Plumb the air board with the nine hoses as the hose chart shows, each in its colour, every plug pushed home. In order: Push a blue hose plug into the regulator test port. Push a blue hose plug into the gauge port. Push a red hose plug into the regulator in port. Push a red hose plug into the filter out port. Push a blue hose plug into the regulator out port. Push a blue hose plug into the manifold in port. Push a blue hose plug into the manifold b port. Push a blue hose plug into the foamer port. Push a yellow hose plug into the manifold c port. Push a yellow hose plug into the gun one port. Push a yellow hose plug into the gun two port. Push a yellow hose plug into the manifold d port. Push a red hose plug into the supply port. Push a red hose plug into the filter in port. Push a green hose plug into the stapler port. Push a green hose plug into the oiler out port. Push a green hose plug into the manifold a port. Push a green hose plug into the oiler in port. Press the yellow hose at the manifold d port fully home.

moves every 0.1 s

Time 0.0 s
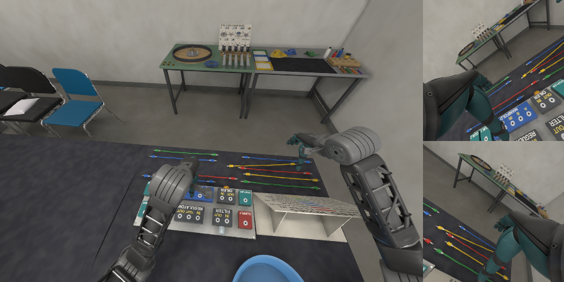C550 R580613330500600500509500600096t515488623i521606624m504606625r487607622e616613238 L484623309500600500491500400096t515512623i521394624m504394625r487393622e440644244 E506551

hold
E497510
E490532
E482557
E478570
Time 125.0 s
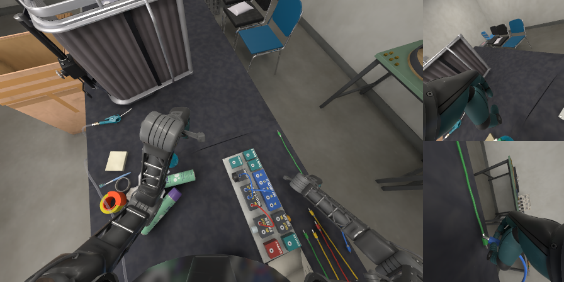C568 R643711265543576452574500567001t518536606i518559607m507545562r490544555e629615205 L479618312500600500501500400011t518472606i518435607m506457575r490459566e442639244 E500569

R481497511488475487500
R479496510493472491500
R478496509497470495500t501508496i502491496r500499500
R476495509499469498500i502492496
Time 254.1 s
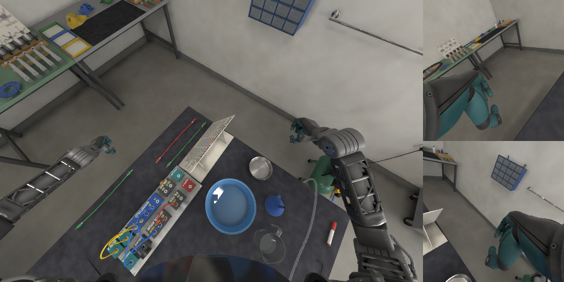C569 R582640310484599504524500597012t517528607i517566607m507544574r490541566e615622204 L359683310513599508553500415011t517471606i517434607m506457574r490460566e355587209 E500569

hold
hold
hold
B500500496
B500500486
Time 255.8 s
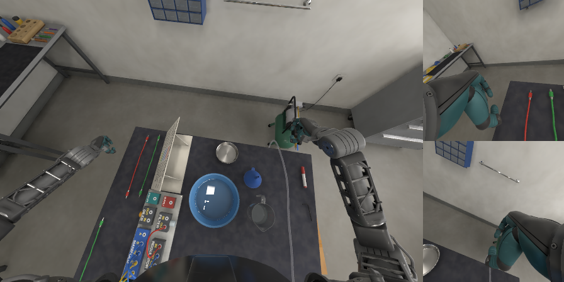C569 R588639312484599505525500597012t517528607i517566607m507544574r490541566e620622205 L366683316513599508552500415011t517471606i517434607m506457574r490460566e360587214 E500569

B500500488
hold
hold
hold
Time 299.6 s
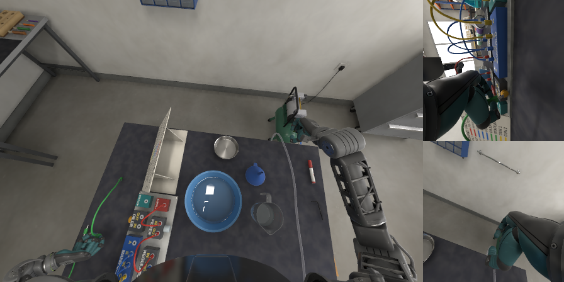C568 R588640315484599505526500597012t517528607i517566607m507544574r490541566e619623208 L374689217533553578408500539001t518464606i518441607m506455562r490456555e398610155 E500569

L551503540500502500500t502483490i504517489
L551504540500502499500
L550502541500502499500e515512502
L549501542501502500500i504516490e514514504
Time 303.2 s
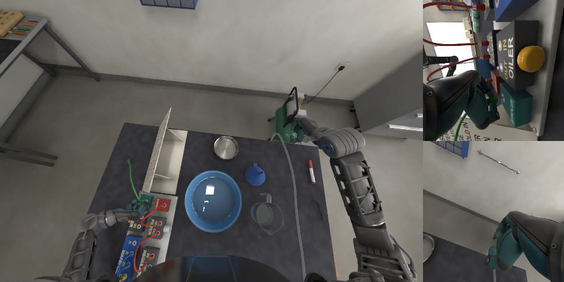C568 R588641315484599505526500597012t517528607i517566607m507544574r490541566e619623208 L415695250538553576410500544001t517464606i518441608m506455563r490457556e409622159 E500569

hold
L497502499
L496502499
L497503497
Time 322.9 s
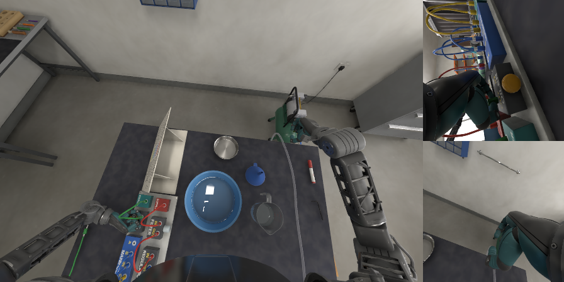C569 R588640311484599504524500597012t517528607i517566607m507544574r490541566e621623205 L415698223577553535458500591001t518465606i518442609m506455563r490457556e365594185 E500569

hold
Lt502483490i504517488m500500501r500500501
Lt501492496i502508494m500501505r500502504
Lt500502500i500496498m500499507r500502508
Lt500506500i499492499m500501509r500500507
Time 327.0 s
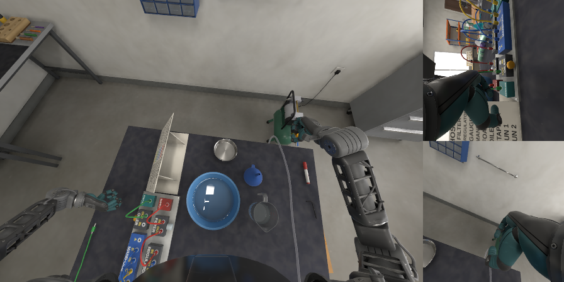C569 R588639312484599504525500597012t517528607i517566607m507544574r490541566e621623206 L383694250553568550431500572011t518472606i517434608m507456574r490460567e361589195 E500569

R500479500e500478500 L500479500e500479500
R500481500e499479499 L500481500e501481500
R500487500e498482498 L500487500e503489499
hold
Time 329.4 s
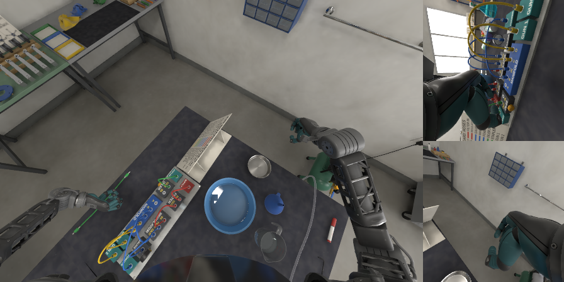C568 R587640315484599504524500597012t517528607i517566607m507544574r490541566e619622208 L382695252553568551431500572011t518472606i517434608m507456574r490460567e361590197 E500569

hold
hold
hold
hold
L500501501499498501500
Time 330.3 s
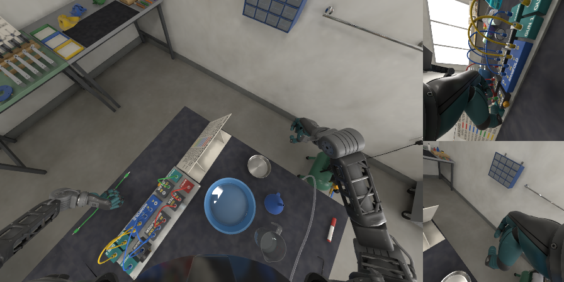C568 R587640315484599504524500597012t517528607i517566607m507544574r490541566e619623208 L381698254544574552422502563011t518472606i517434608m507456574r490460567e361591196 E500569

L496511510491482503500e504509494
L496513511489478503500e504509494
L495514512488475503500e504509494
L494514513487472502500e505510493
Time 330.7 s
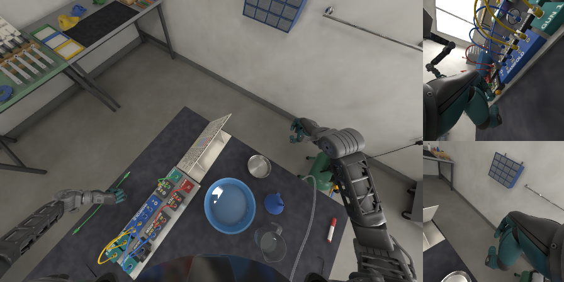C568 R586640315484599504524500597012t517528607i517566607m507544574r490541566e619623208 L379703259524583550406507534011t518472606i517434608m507456574r490460567e363594194 E500569

L493515513486469500500e506511494
L492515514485466499500e506511494
L492515513485464497500e507512493
L492515513485462495500e508513492
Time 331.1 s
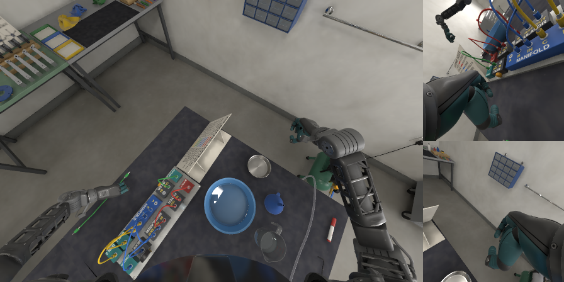C568 R587640315484599504524500597012t517528607i517566607m507544574r490541566e619623208 L375710264505592538402512484011t518472606i517434608m507456574r490460567e366599191 E500569

L491514513485460493500e508513492
L491513514486458491500e509513492
L491512514487457490500e509513493
L491511513489456488500e510513492
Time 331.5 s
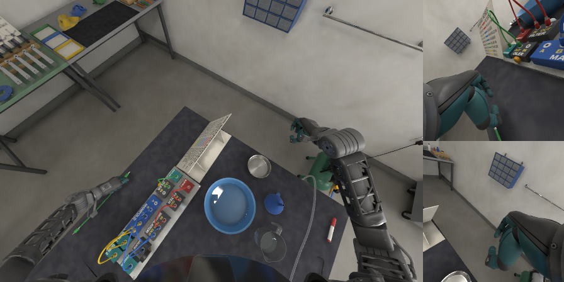C568 R587640315484599504524500597012t517528607i517566607m507544574r490541566e619623208 L371716269501598520430515430011t518472606i517434608m507456574r490460567e369605189 E500569

L491511512490456487500e510513492
L490510511492457485500e511513493
L490508511494457485500e511513494
L489507510496458484500e511512494
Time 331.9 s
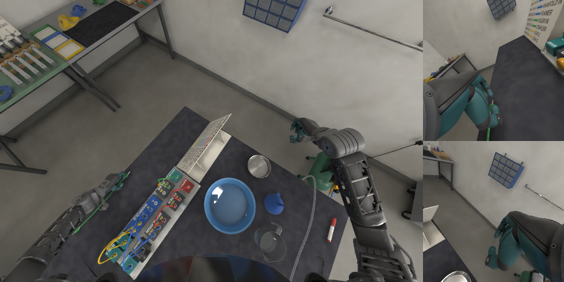C568 R587640315484599504524500597012t517528607i517566607m507544574r490541566e619623208 L367719273512598513487514402011t518472606i517434608m507456574r490460567e373610186 E500569

L489507508497460484500e511512494
L488507507499462485500e511512495
L489506506500464486500e510511495
L489505505501467486500e510510496
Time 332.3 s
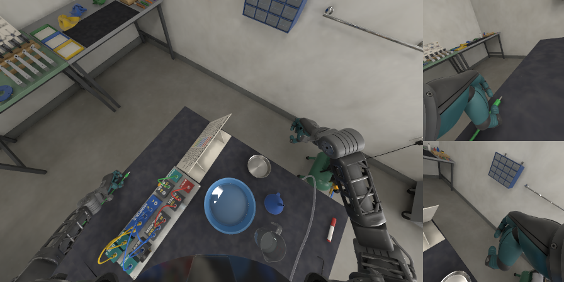C568 R587640315484599504524500597012t517528607i517566607m507544574r490541566e619623208 L363722276525595521541509409011t518472606i517434608m507456574r490460567e377614185 E500569

L489504504502470487500
L489503502502473489500
L492503501502477491500
L493502500503481493500
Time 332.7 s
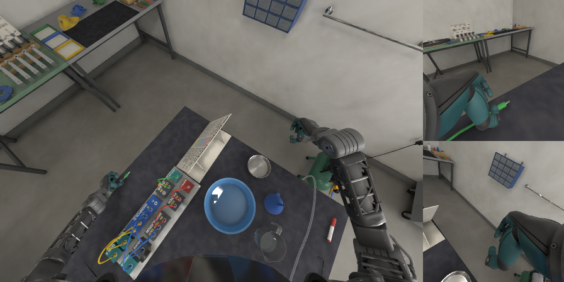C568 R587640315484599504524500597012t517528607i517566607m507544574r490541566e619623208 L359723278529589534571503430011t518472606i517434608m507456574r490460567e380617184 E500569

L494502500503484494500e506506498
L495502499502488495500e502502499
L496500501501493497500e500501500
Le501501500
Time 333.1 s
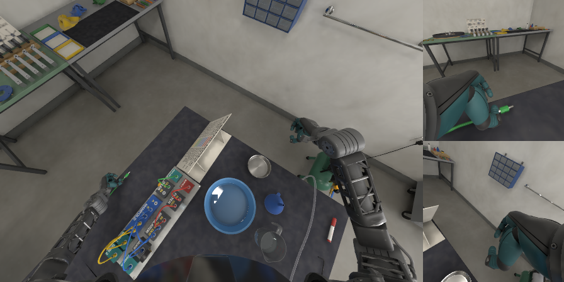C568 R586640315484599504524500597012t517528607i517566607m507544574r490541566e619623208 L357723278529587540581500442011t518472606i517434608m507456574r490460567e382619183 E500569

L501500500500499500500
hold
L500500500
hold
L500502501
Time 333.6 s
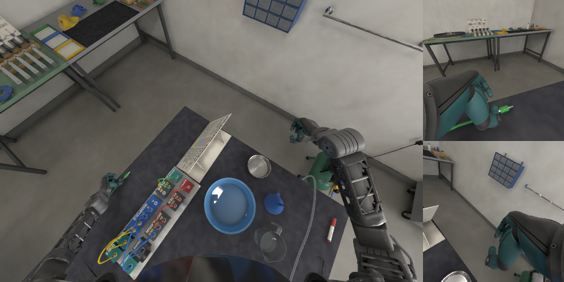C568 R587640315484599504524500597012t517528607i517566607m507544574r490541566e619623208 L357723278529587541581500442011t518472606i517434608m507456574r490460567e382619183 E500569

L502506503
L505511506500499500500
L506515508
L507517508500499500500
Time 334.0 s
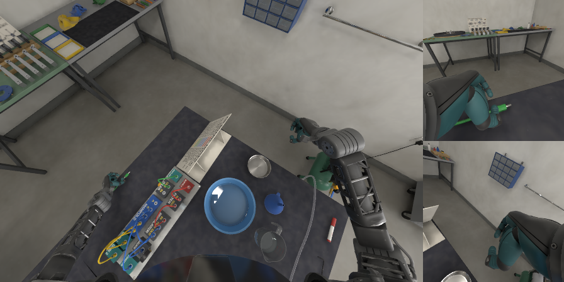C568 R587640315484599504524500597012t517528607i517566607m507544574r490541566e619623208 L358726279528587541582500443011t518472606i517434608m507456574r490460567e385623185 E500569

L507517508
L506516507500499500500
L504515506
L503512504
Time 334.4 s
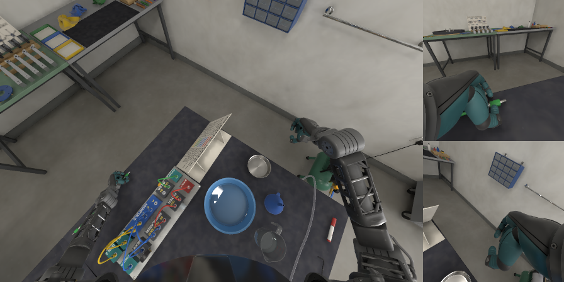C568 R587640315484599504524500597012t517528607i517566607m507544574r490541566e619623208 L361734283528587541582500443011t518472606i517434608m507456574r490460567e391630190 E500569

L502509502
L501505501
L500502500
hold
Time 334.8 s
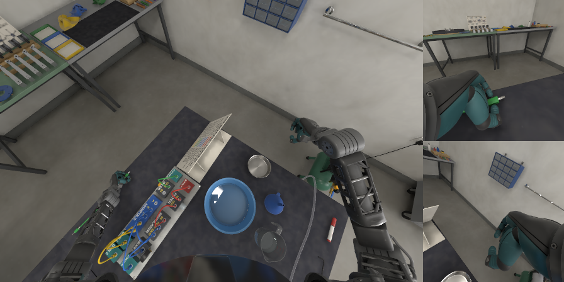C568 R586640315484599504524500597012t517528607i517566607m507544574r490541566e619623208 L361736284528587541582500443011t518472606i517434608m507456574r490460566e394632192 E500569

Lr500499500
Lm499500501
Lt500495500i501505500
L501501500m500500501
hold
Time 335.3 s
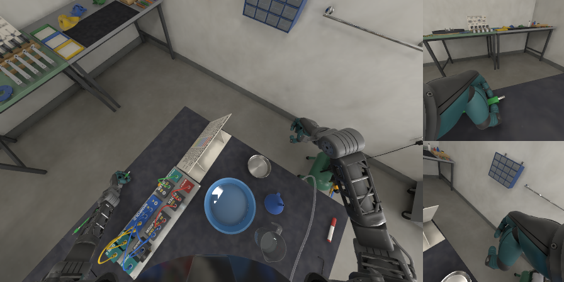C568 R586640315484599504524500597012t517528607i517566607m507544574r490541566e619623208 L361736284528587541582500443007t518469606i518438608m506457574r490459566e394631192 E500569

L501501500i500505500
Lt499503500i500505500
Li500505500
Lt500497498i501503498
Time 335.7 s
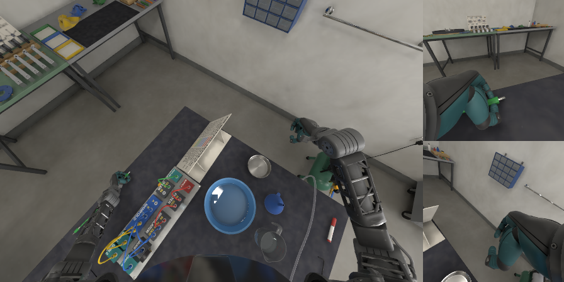C568 R586640315484599504524500597012t517528607i517566607m507544574r490541566e619623208 L361736284528587541582500443005t517470606i518442608m506457574r490459566e394631192 E500569

Lt501488496i502509495m500500498r500500497
L501499499t502482492i503514491m500500497
L501496499t502481491i503516490m500500497r500500497
L499490500t502483491i503515491m500500497r500500497
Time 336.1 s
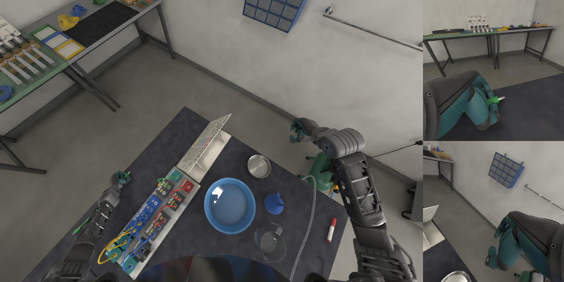C568 R587640315484599504524500597012t517528607i517566607m507544574r490541566e619623208 L362736283528587541583500444001t518466606i519443607m507456571r490459563e393631191 E500569

L499484502t501488494i502511494m500500497r500500497
L499481501t501492497i501508497m500500497
L500481500i501508496m500500497r500500497
L500486498t501491496i501509495m500500497
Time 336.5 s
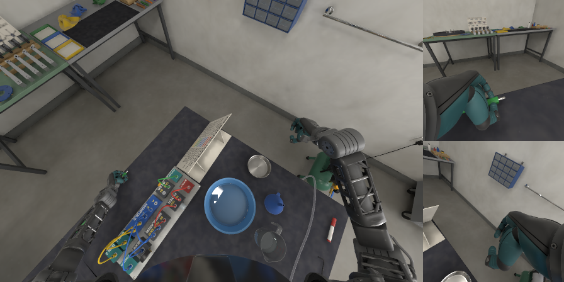C568 R587640315484599504524500597012t517528607i517566607m507544574r490541566e619623208 L361729284528587541583500444001t517466606i518443608m507456568r490459560e386625188 E500569

Lt501492496i502509495m500500497r500499497
Lm500500497
Lr500499498
hold
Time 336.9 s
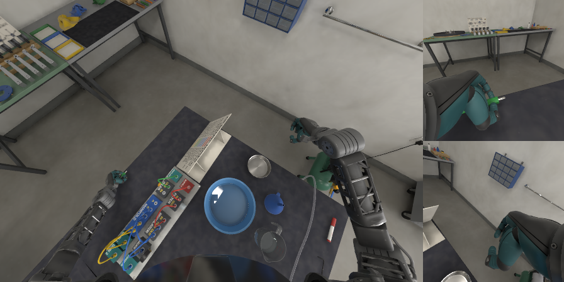C568 R587640315484599504524500597012t517528607i517566607m507544574r490541566e619623208 L361727283528587541583500443001t517466606i519443608m507456564r490458557e385624187 E500569

Lm500499499r499499499
hold
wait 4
L503495505e490493505
L507490512499500501500e482487510
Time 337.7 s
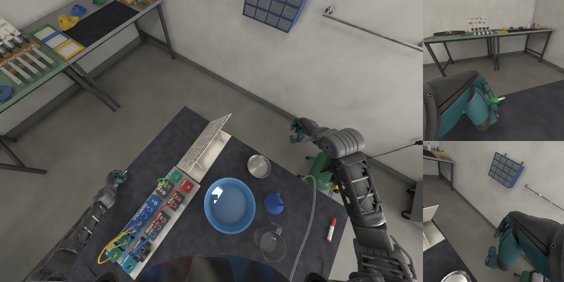C568 R587640315484599504524500597012t517528607i517566607m507544574r490541566e619623208 L362726285528587541583500444002t517466606i519443608m507455563r489457556e384623187 E500569

L513484522495500503500e474479520
L520482528491500505500t501491496i502510494e471476531
L526480537487500509500t501489495i502511493e474478544
L530480542483500511500t501488494i502513492
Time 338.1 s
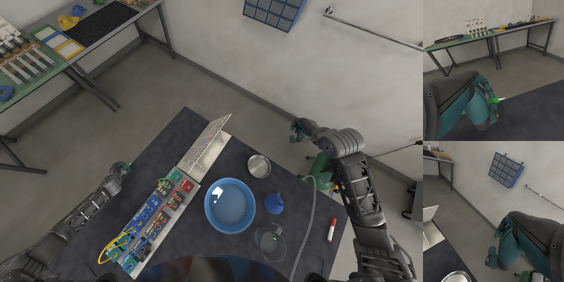C568 R586640315484599504524500597012t517528607i517566607m507544574r490541566e619623208 L369720295521592532583500444002t517466606i520443608m507455563r489457556e374615199 E500569

L532480543480500513500t502486493i501514491
L533482540478500514500t503484491i502516489
L533483534476500515500t503482490i503517488
L531483530475500516500t503483490
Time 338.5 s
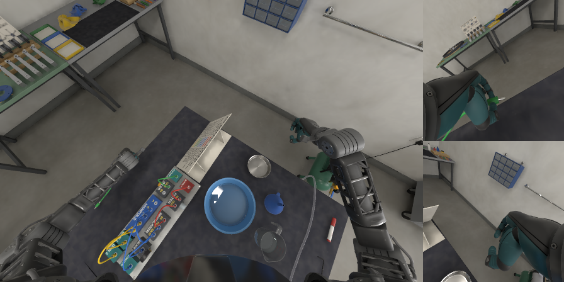C568 R587640315484599504524500597012t517528607i517566607m507544574r490541566e619623208 L382712311500600499583500444001t516465606i519443608m507455563r489457556e377618218 E500569

L529483525475498516500i503517489
L529485521476495515500
L528487516476491514500
L526489511476488514500
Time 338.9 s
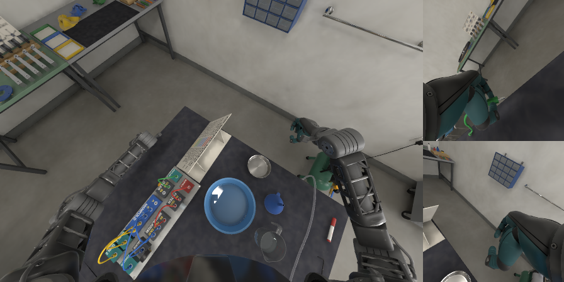C568 R587640315484599504524500597012t517528607i517566607m507544574r490541566e619623208 L393706317482592465588499452001t517465605i518443608m507455563r489457556e393626239 E500569

L525490506477485512500
L526491500478483510500
L525493493479481508500
L524494486481479506500
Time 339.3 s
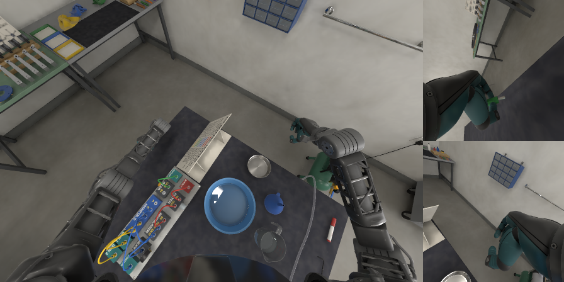C568 R587640315484599504524500597012t517528607i517566607m507544574r490541566e619623208 L402702316482576438596499471001t517465605i518443608m507455563r489457556e415625258 E500569

L523496475484476504500t502485492i503515490m500500499
L522497470488476502500t503484491i504516489
L516499476494483500500t502485492i503516490e500493507
L508500483498489500500t503484491e482490506
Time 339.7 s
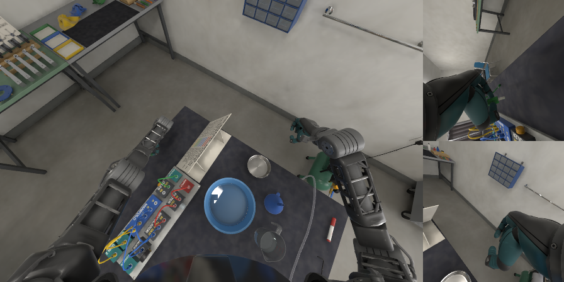C568 R587640315484599504524500597012t517528607i517566607m507544574r490541566e619623208 L412700305502564423600499502001t516465606i519443608m507455562r489457556e426621266 E500569

L501501487499493501500t503483491i504517489e478489505
L501502486499493500500e482493503
L503502487499493499500e486494501
L502501488499493499500e488494501
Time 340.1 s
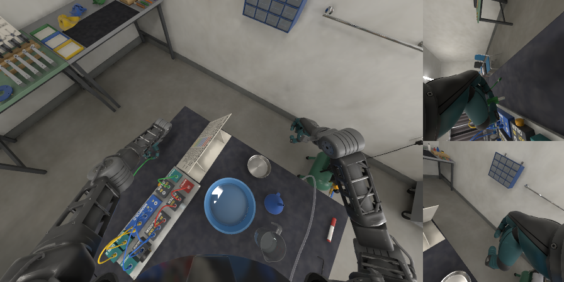C568 R587640315484599504524500597012t517528607i517566607m507544574r490541566e619623208 L413700299510563423599500512001t516465606i518443608m507455562r489457556e418617267 E500569

L503501489499494500500e489495500
L504501488499494500500t503485492i503515490e489497499
L506503477500490500500t502489495i502512493m500499500r500499499e477497493
L508504461501484500500t502493497i502508496e461497483
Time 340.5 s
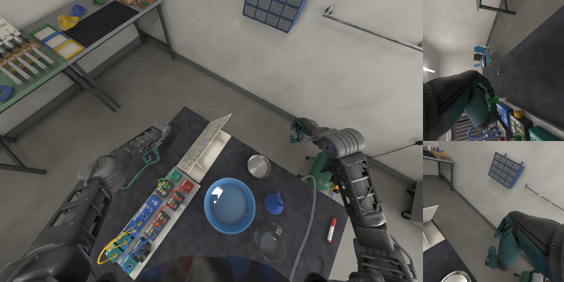C568 R587640315484599504524500597012t517528607i517566607m507544574r490541566e619623208 L416701292519563425597500524001t516465606i524444608m507455562r489457556e412616266 E500569

L506507446500481500500t502492497i499509495e452496476
L504509440499481500500t504490495i496510494e454493475
L504512439498483499500t504488494i500513492e460494474
L505514439497486498500t503486493i502514491e468499471
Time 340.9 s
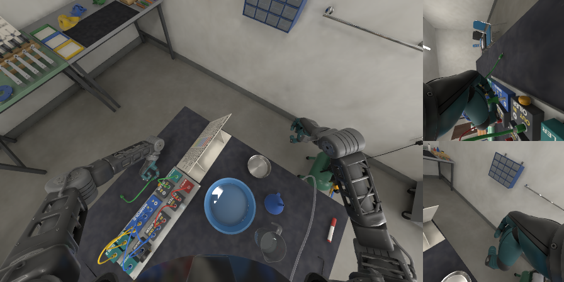C568 R587640315484599504524500597012t517528607i517566607m507544574r490541566e619623208 L419705269536563431588500547002t517466606i519443608m507454562r489456555e394614256 E500569

L504516438496490497500t503484491i502516489r500500501e476504470
L503516441495495497500t503483490i504517488
L502516449495499497500t503485492i503516490
L503514458494500496500t503489495i502512493
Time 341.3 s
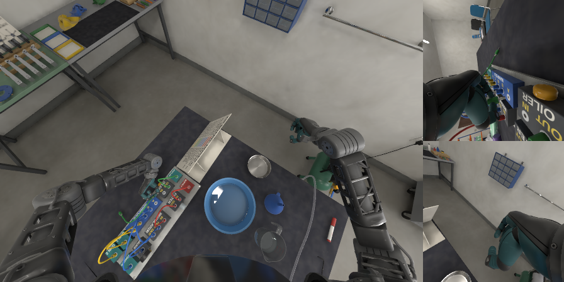C568 R587640315484599504524500597012t517528607i517566607m507544574r490541566e619623208 L420712246543557429585500552002t516465605i519443608m507454562r489456556e386616245 E500569

L502512469495500497500t502493497i501508496r500500499
L502510480
L501507489
L501503496i501509495
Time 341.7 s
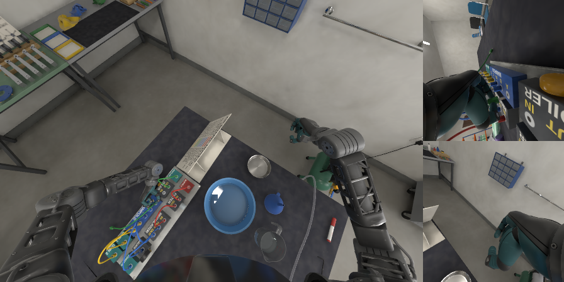C568 R587640315484599504524500597012t517528607i517566607m507544574r490541566e619623208 L421715238544553428585500552002t517466606i518442608m507454562r489456555e386618242 E500569

hold
hold
hold
hold
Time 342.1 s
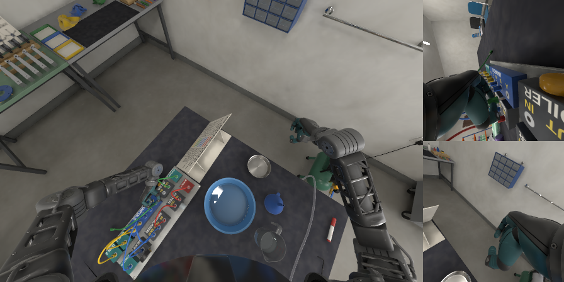C568 R587640315484599504524500597012t517528607i517566607m507544574r490541566e619623208 L421715238544553428585500552002t517466606i518442608m507454562r489456555e387618242 E500569

hold
hold
hold
hold
hold
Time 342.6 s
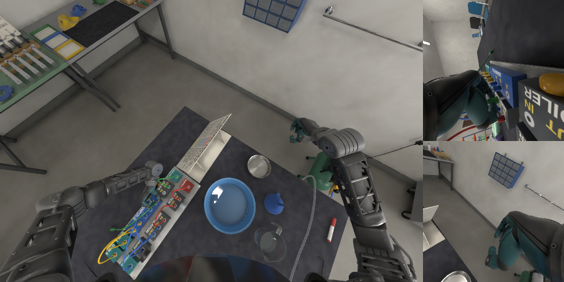C568 R587640315484599504524500597012t517528607i517566607m507544574r490541566e619623208 L421715238544553428585500552002t517466606i518442608m507454562r489456555e387618242 E500569

hold
hold
L498502498
L496504496
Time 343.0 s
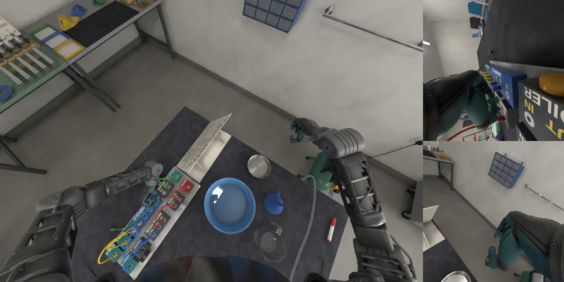C568 R587640315484599504524500597012t517528607i517566607m507544574r490541566e619623208 L421715238544553428585500552002t517466606i518442608m507454562r489456555e387618242 E500569

L497505496
L498504498
L500503500
L500503501
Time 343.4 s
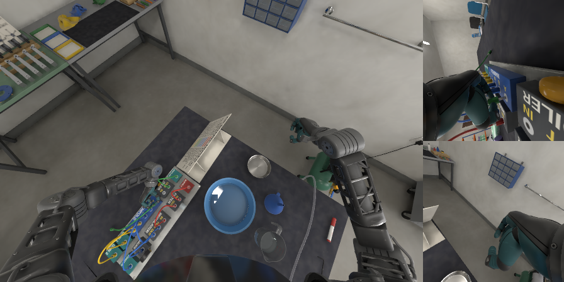C568 R587640315484599504524500597012t517528607i517566607m507544574r490541566e619623208 L420717237544553428585500552002t517466606i518442608m507454562r489456555e387619241 E500569

L499503504
L499502507
L499501506
Lt501492496i502510494r500500501
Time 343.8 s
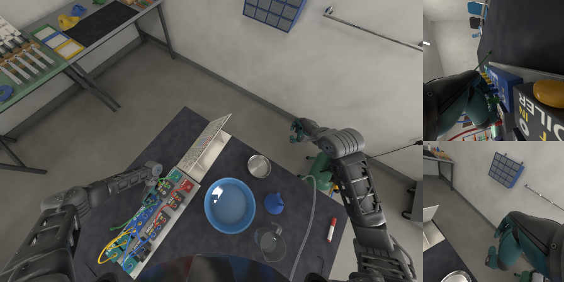C568 R587640315484599504524500597012t517528607i517566607m507544574r490541566e619623208 L419718239544553427585500552003t517466606i518442608m507454562r489456555e388620242 E500569

Lt501488494i502512493
Lt502487493i503514492
Lt502485492i503515491
Lt503483491i504517490
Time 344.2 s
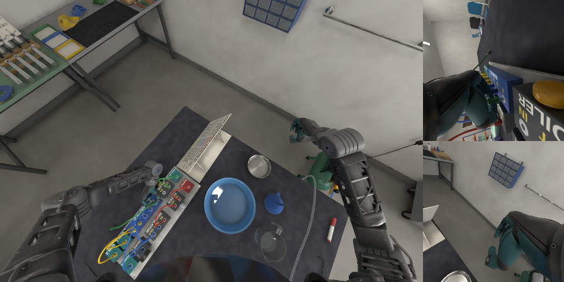C568 R587640315484599504524500597012t517528607i517566607m507544574r490541566e619623208 L419718239544553427585500552002t517466606i518443608m507454562r489456556e388620242 E500569

Lt503481489i504518488
hold
hold
hold
